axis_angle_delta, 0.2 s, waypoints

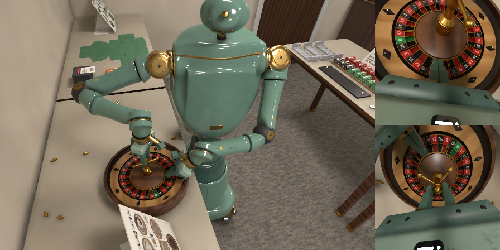R 293 -319 991, -1 0 -100, 91 -42 0, 25. L 307 -229 893, -9 -66 -75, -99 15 -1, 0. Base. Camera 913 -245 1754, -72 11 -68, 12 99 3

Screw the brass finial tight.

right position: 0.0 0.0 0.0; rotation: -0.05 -1.00 -0.05 0.4; gripper: 1.5
left position: 0.0 0.0 0.0; rotation: -0.14 0.99 -0.08 0.1; gripper: 0.0
base: 0.0 0.0 0.0
